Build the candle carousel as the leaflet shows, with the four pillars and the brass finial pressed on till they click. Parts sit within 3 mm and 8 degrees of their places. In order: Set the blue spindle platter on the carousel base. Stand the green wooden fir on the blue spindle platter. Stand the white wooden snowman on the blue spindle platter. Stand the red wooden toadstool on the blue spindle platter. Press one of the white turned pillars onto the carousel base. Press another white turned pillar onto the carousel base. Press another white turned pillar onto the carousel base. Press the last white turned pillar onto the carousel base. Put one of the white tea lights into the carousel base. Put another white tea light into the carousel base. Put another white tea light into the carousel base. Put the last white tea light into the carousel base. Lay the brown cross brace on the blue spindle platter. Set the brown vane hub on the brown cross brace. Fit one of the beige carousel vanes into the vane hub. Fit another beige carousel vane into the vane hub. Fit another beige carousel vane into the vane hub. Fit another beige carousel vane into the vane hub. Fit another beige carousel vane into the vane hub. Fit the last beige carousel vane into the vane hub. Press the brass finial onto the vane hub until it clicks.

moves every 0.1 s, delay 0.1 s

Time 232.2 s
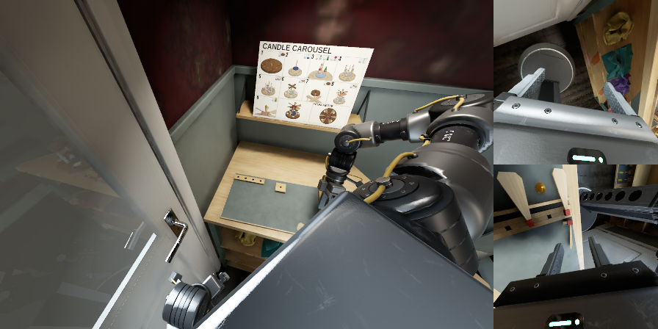C546 R566656333481584450482447417048e614559339 L471673272509597524572477566110e445646189 E462547

R478528501495508496500
R490529500
R498524500e489513507
R500516500
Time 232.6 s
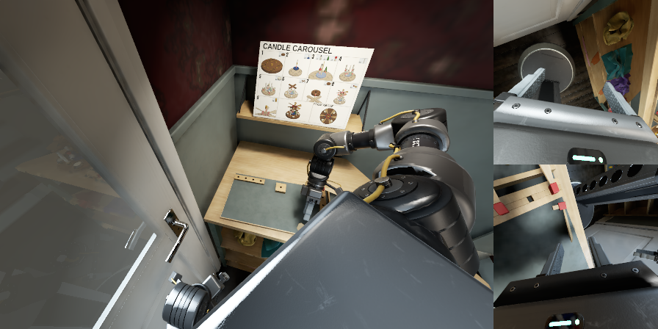C546 R558667334480582446472443423048e608568344 L471673272509597524572477566110e445646189 E462547

R500509500
hold
hold
hold
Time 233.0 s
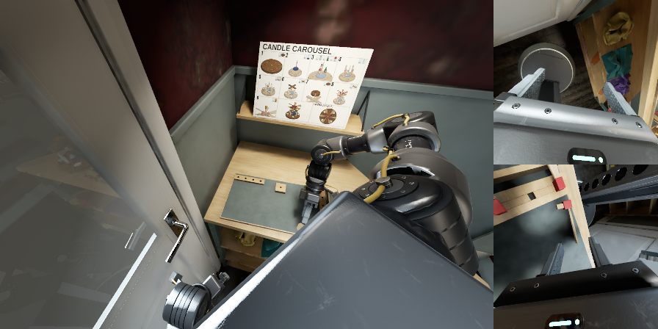C546 R558671334480582446472443423048e607570344 L472673272509597524572477566110e445646189 E462547

R500503498500501499497
R499507495
R498511492500501500500
R498513491500501500497
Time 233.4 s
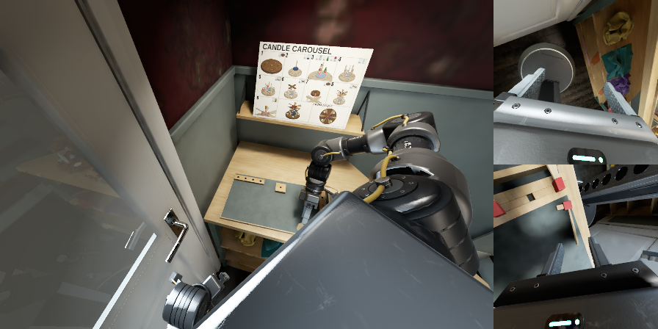C546 R558672333480582447471443423045e607570344 L471673272509597524572477566110e445646189 E462547

R497514491500501500500
R496513492500501500497
R497510494
R498506495500500500497
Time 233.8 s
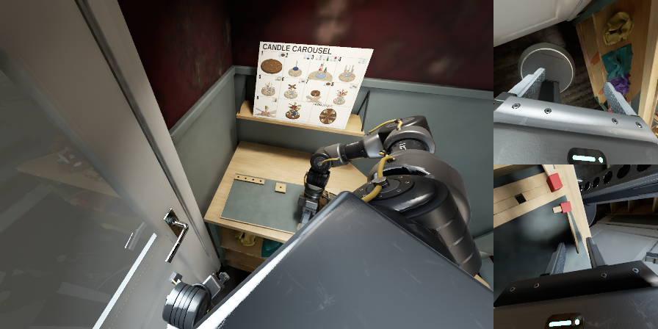C546 R557678329479582447470443424039e605574344 L471673272509597524572477566110e445646189 E462547

hold
R498504496500499501497
hold
R499503497499500500497
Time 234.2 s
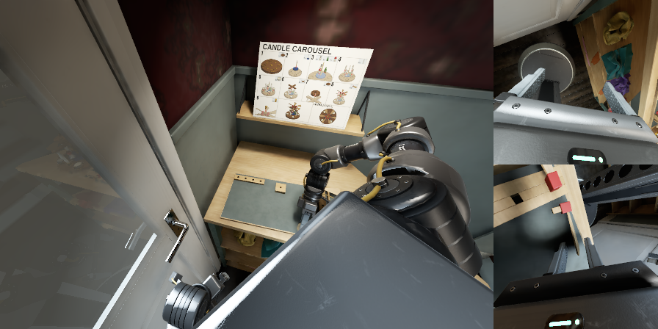C546 R556679329480583448470444423032e606574344 L471673272509597524572477566110e445646189 E462547

hold
R499502498499500500497
hold
R499501499499500501497
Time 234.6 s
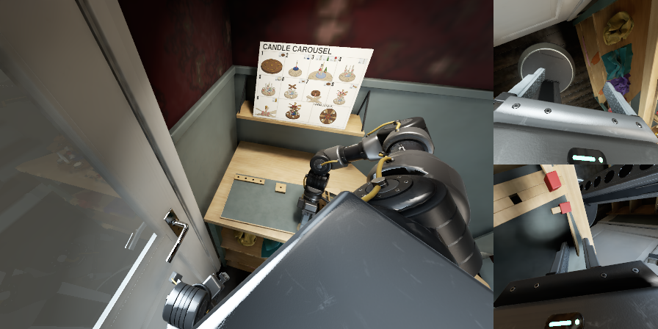C546 R556679328480583447469444423026e606574344 L472673272509597524572477566110e445646189 E462547

hold
R499501499500500500497
hold
R500500500500500500497
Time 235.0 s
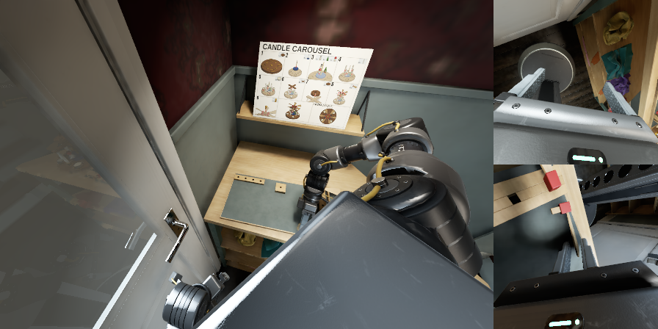C546 R556679328479582447470443423020e605575344 L471673272509597524572477566110e445646189 E462547

hold
R500499500500500500497
hold
R500500500500500500497
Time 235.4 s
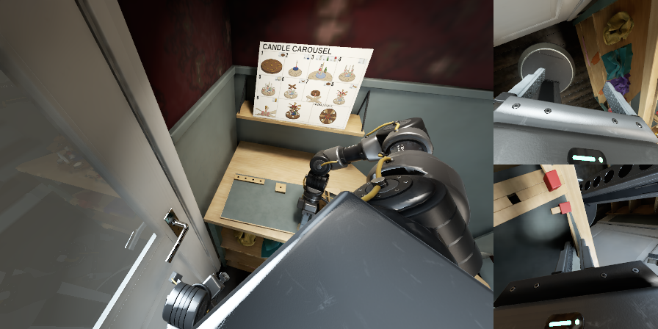C546 R556679328479582447470443423014e605575344 L471673272509597524572477566110e445646189 E462547

R500500500
R500500500500500500497
hold
R500500500500500500497
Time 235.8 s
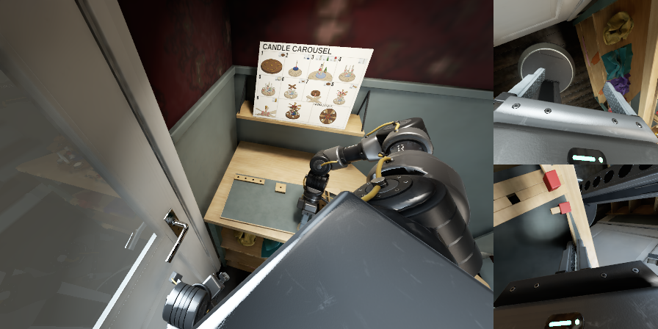C546 R556680328479582447470443423005e605575344 L471673272509597524572477566110e445646189 E462547

hold
hold
R500500500
R500495500
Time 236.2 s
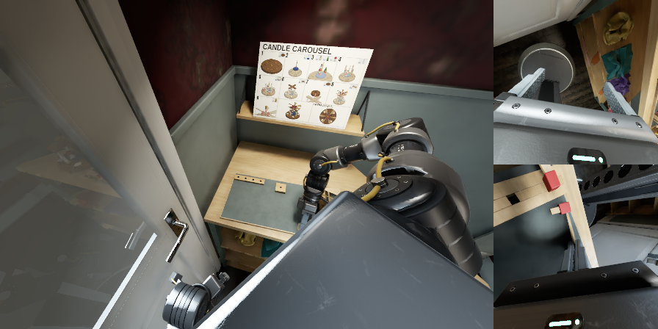C546 R556679328479582447470443424002e605575344 L472673272509597524572477566110e445646189 E462547

R500488500500500500507
R500482500
R499481499
R500485499
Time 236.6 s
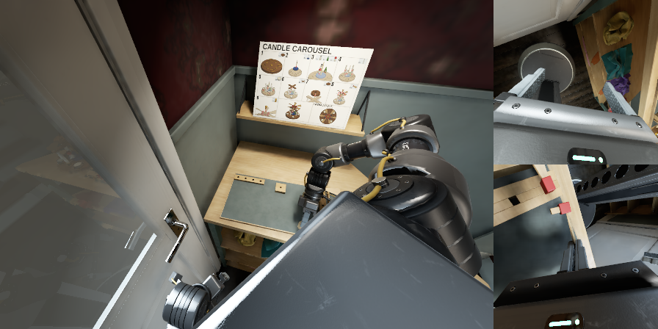C546 R556673328479582447470443423002e608571343 L471673272509597524572477566110e445646189 E462547

R500491500
R500496500
hold
hold
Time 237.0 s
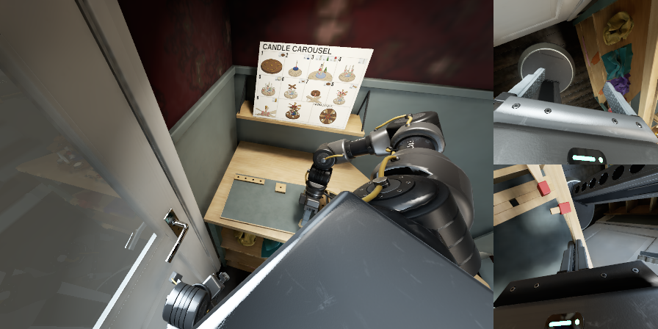C546 R556671328479582447470443424002e608569343 L471673272509597524572477566110e445646189 E462547

hold
R499501508502493500500
R498503518503485500500
R498505528503478499500
R499506532502475498500
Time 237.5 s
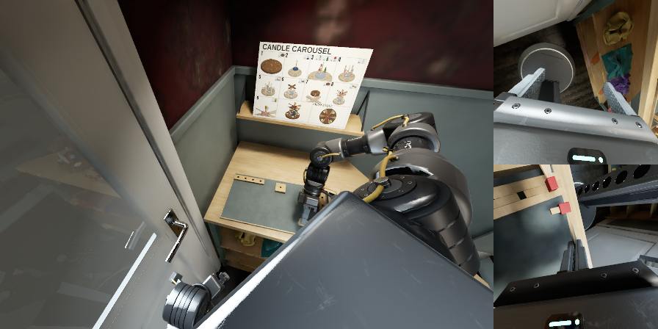C546 R556671331484583447477444420002e605571345 L471673272509597524572477566110e445646189 E462547

R499506533501473499500e458515524
R499505533500473499500e454507525
R498504533499473499500e449502526
R498505531498476499500e447500524
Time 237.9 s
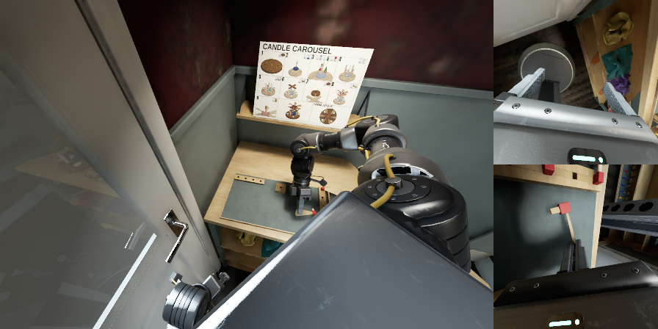C546 R556674346506584446511445417002e585577356 L471673272509597524572477566110e445646189 E462547

R499508522498483499500e459501516
R500511512499490499500e471502510
R501511504500495499500e484502504
R501508501e491501502
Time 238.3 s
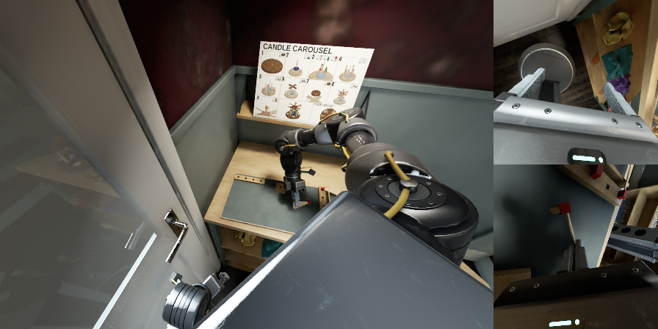C546 R555677353518582446527443422002e574577360 L472673272509597524572477566110e446646188 E462547

R501505500e496500501
hold
hold
hold
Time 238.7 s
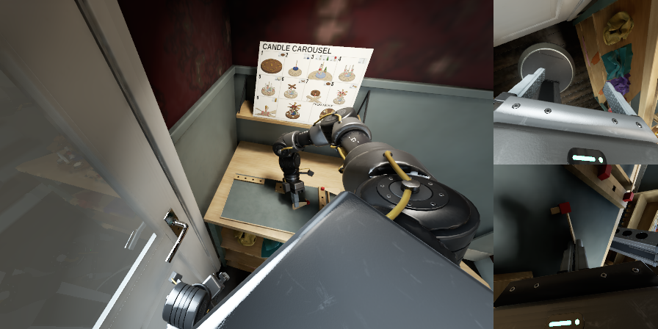C546 R555679354519582446528443423002e571577361 L471673272509597524572477566110e445646189 E462547

hold
R500500499500500500515
R500500499500500500512
hold
hold
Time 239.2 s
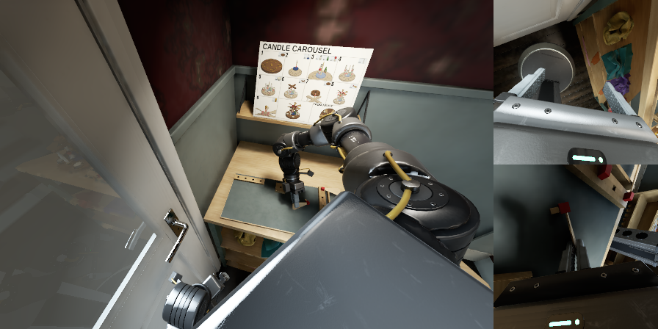C546 R555679354519582446528443423015e571577361 L471673272509597524572477566110e445646189 E462547

R499498501
R499496503
R498492505e497492503
R497489508e494487505
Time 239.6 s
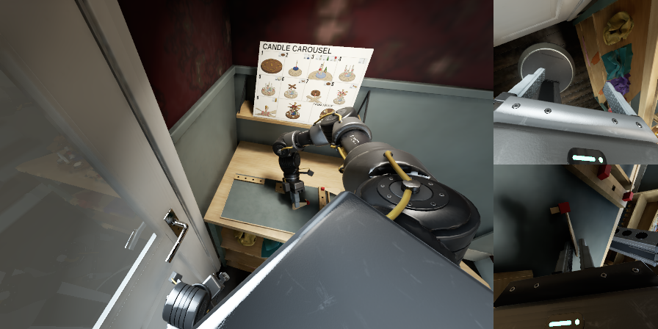C546 R555678354519582446528443423014e570576362 L471673272509597524572477566110e445646189 E462547

R497483508501501500500e499482505
R499478505503503499500e509479503
R502477501508508498500e526477497
R503481498515516496500
